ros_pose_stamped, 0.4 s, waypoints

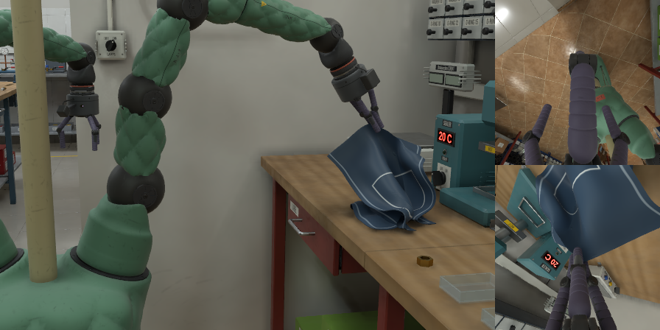R 133 -738 1071, 0 -53 -85, 0 85 -53, 4. L 493 -49 974, 0 0 -100, 0 -100 0, 102. Camera -1183 -184 1269, 96 -18 -21, -18 -98 1
right_pose: {position: {x: 0.1325, y: -0.7377, z: 1.0707}, orientation: {x: -0.001, y: -0.961, z: 0.277, w: 0.000}}
right_gripper: {position: 0.0040}
left_pose: {position: {x: 0.4927, y: -0.0488, z: 0.9741}, orientation: {x: -1.000, y: 0.000, z: 0.001, w: 0.001}}
left_gripper: {position: 0.1020}

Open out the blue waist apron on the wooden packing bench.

right_pose: {position: {x: 0.1326, y: -0.7377, z: 1.0706}, orientation: {x: -0.001, y: -0.961, z: 0.277, w: 0.000}}
right_gripper: {position: 0.0000}
left_pose: {position: {x: 0.4926, y: -0.0490, z: 0.9742}, orientation: {x: -1.000, y: 0.000, z: 0.001, w: 0.001}}
